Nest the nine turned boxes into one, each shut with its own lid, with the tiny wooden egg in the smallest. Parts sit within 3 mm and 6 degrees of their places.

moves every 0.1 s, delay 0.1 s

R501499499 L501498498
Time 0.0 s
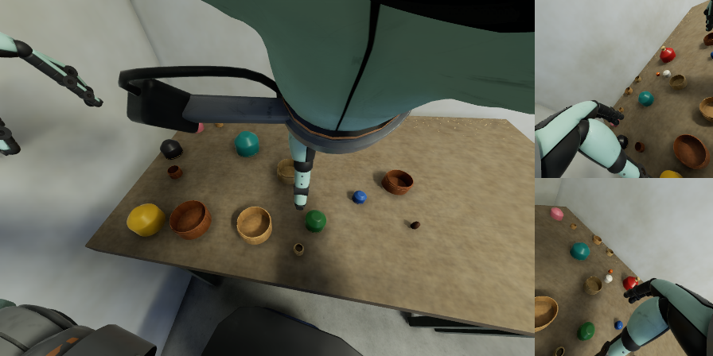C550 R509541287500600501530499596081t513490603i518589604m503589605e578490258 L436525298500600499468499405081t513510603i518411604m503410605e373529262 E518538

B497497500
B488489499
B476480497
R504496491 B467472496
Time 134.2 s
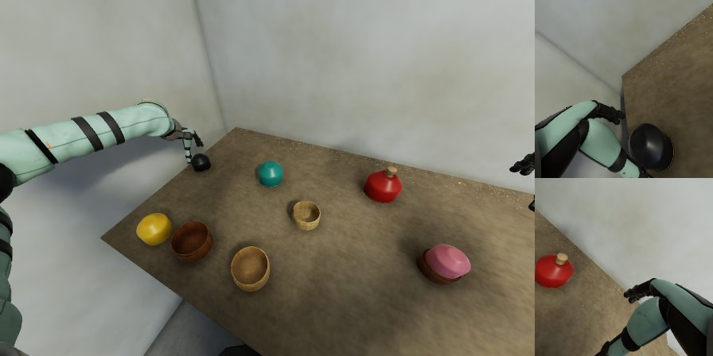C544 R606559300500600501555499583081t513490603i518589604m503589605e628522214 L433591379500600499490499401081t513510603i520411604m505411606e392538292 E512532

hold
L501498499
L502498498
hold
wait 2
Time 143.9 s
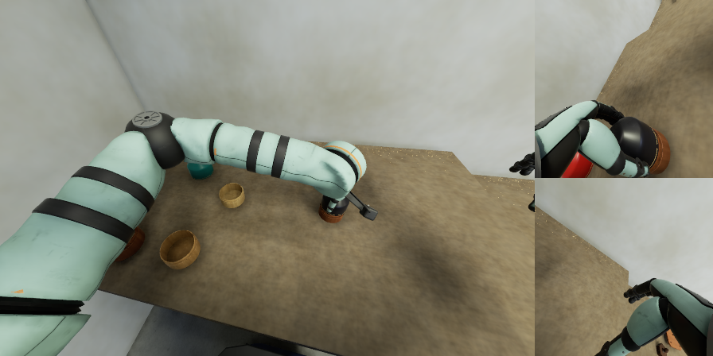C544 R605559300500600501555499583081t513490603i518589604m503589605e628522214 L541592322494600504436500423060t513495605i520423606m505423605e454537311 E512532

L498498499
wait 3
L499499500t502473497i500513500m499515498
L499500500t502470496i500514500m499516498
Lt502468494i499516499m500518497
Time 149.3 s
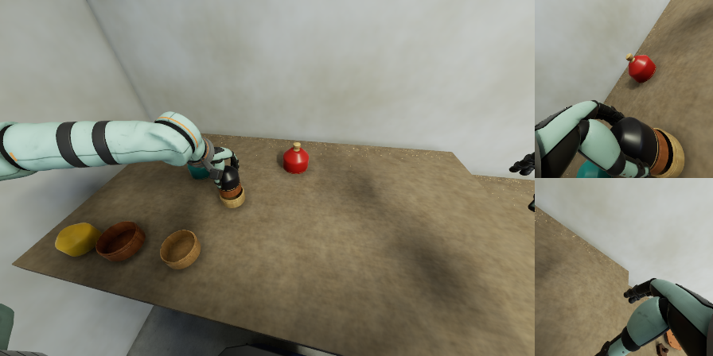C544 R606559300500600501555499583081t513490603i518589604m503589605e628522214 L470583339494600503457501410060t513496605i520424606m505424605e392531290 E512532

hold
L500501499
L500505500
L500511500
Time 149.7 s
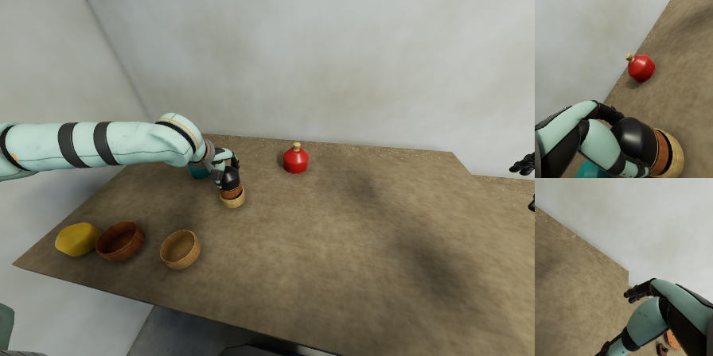C544 R606559300500600501555499583081t513490603i518589604m503589605e628522214 L470584339494600503457501410060t513496605i520424606m505424605e392531290 E512532

L499516499
L499517498
L500515498t500483499i499507500m500508499
L500508499t500494500i500502500m500503500
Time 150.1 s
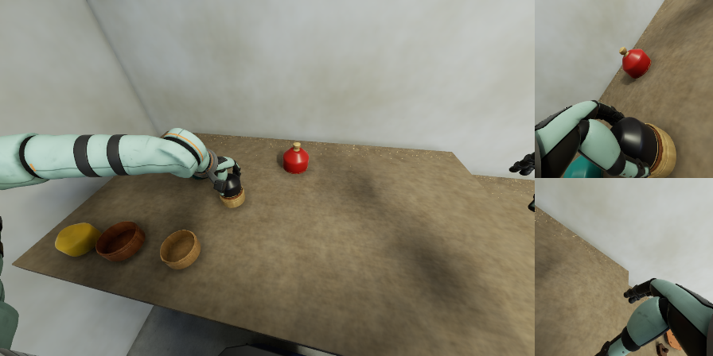C544 R606559300500600501555499583081t513490603i518589604m503589605e628522214 L470592339494600503457501410060t513496605i520424606m505424605e392534291 E512532

L500501499t500501500i500499500m500499500
Lt500501500i500499500m500499500
Lt500502500i500498500m500498500
Lt500502500i500498500m500498500
Lt500506500i500494500m500493500
Lt500509499i500493500m500490500
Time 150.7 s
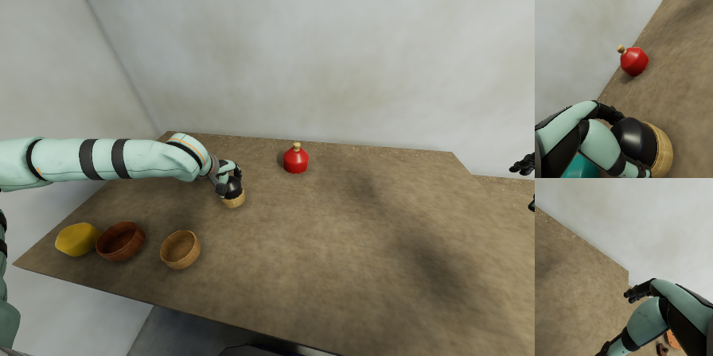C544 R606559300500600501555499583081t513490603i518589604m503589605e628522214 L470593339494600503457501410065t513500605i520422606m505422605e392535292 E512532

Li500494499
Li500496499
hold
Lt500501500
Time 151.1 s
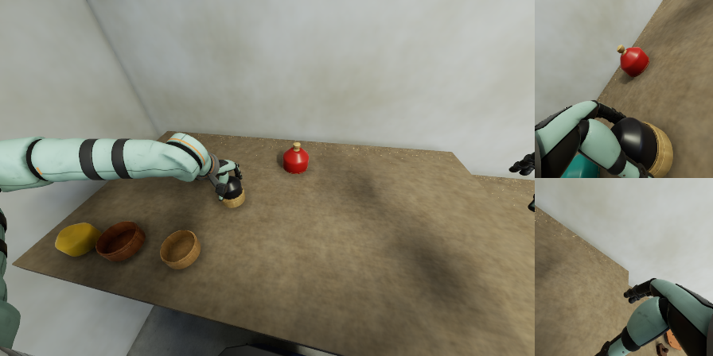C544 R606559300500600501555499583081t513490603i518589604m503589605e628522214 L470593339494600503457501410081t513508604i520416606m505412605e392535292 E512532

Lt500501500
hold
L499497499
L500491499
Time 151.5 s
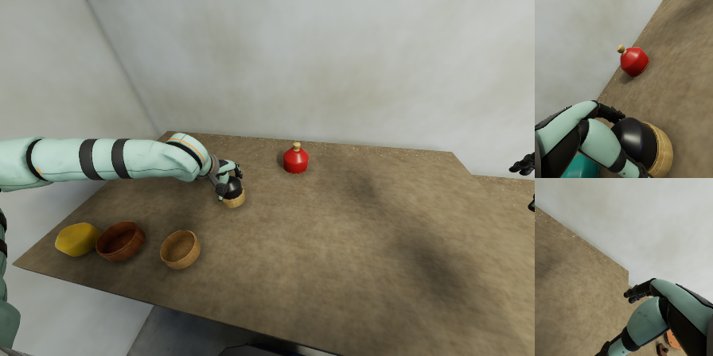C544 R606559300500600501555499583081t513490603i518589604m503589605e628522214 L470593339494600503457501410081t513509604i520413605m505412605e392535292 E512532

L500483499
L499475499
L499470498
L499474498
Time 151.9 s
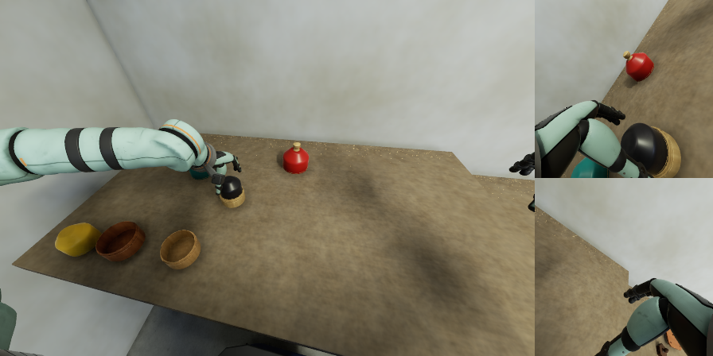C544 R606559300500600501555499583081t513490603i518589604m503589605e628522214 L470585339494600504457501410081t513509604i520413605m505412605e392532291 E512532

L499480499
L499489499
L499496499
hold
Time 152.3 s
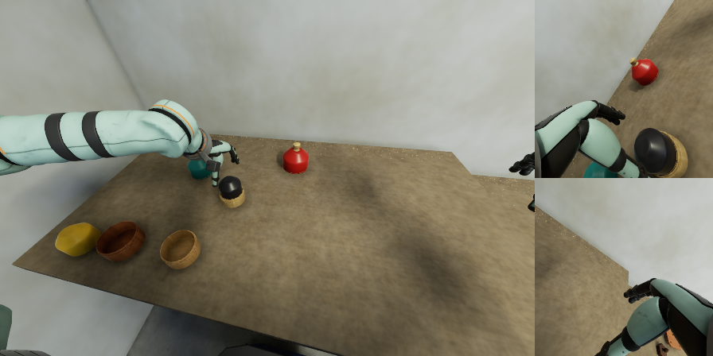C544 R606559301500600501555499583081t513490603i518589604m503589605e628522214 L470578339494600503457501410081t513509604i520413605m505412605e392529289 E512532

hold
B500501501
B497506510
B493516526
B489526542
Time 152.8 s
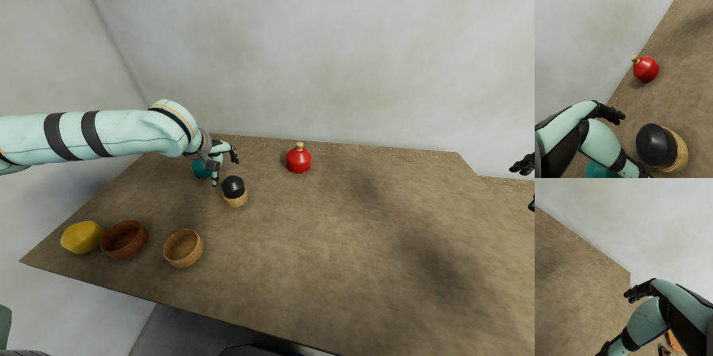C544 R605560300499600501555499583081t513490603i518589604m503589605e628521212 L469578339494600503457500410081t513509604i520413605m505412605e392529290 E512532

B485533554
B483536560
B484535558
B487530549
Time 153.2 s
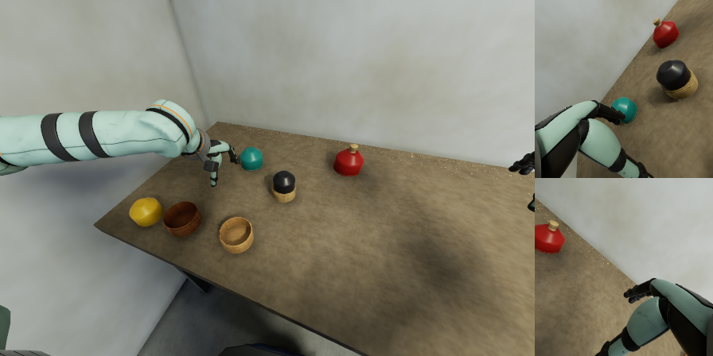C544 R605558300500600501555499583081t513490603i518589604m503589605e632521211 L469579338495600503457501410081t513509604i520413605m505412605e396529291 E512532

B491521534
B495510517
hold
hold
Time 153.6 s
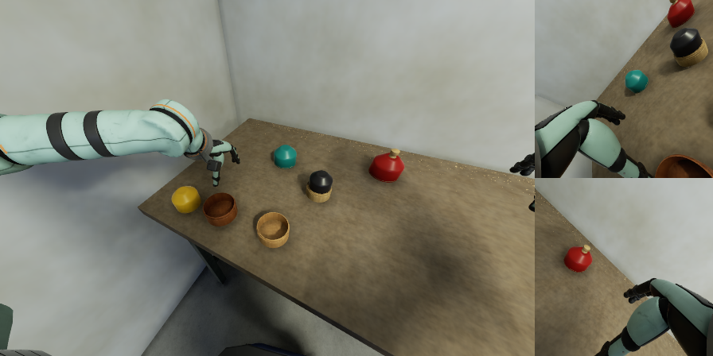C544 R607559301500600501556499583081t513490603i518589604m503589605e630522214 L471579339495600503457501410081t513509604i520413605m505412605e394529290 E512532

hold
hold
hold
hold
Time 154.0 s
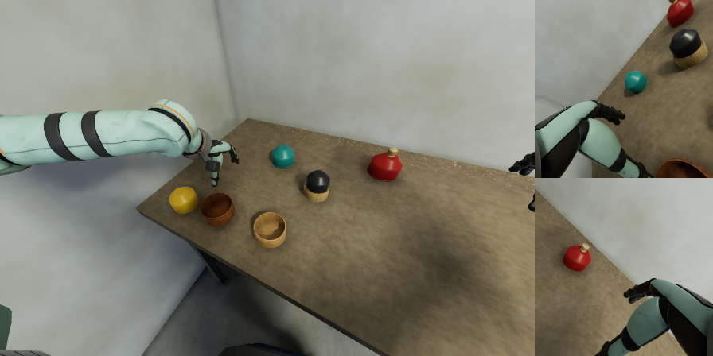C544 R606559300500600501555499583081t513490603i518589604m503589605e628522214 L470578339494600503457501410081t513509604i520413605m505412605e391529289 E512532

hold
hold
Li500499500
Lt500505498i500494497m500497499
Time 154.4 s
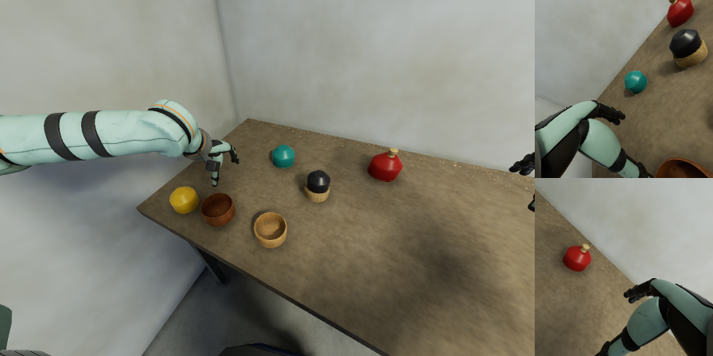C544 R606559301500600501555499583081t513490603i518589604m503589605e628522214 L470578339494600503457501410081t513509604i520413605m505412605e391529289 E512532

Lt500513494i499486493m500490495
Lt498517490i498482489m499486492
Lt499517488i498484489m498482487
Li499487489
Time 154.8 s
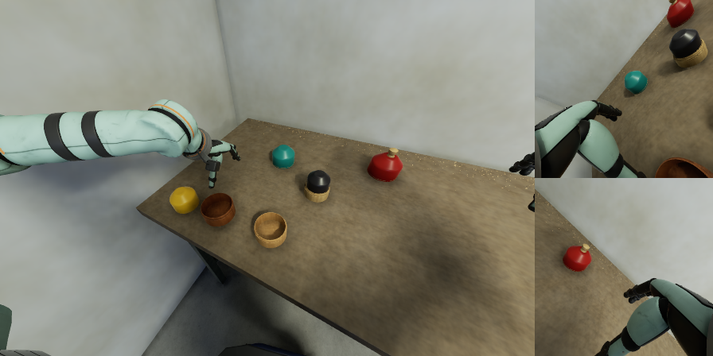C544 R606559300500600501555499583081t513490603i518589604m503589605e628522214 L470578339494600503457501410081t512523597i519400599m505401599e392529289 E512532

Lt501506494m499491493
hold
Li500498498
L497499499
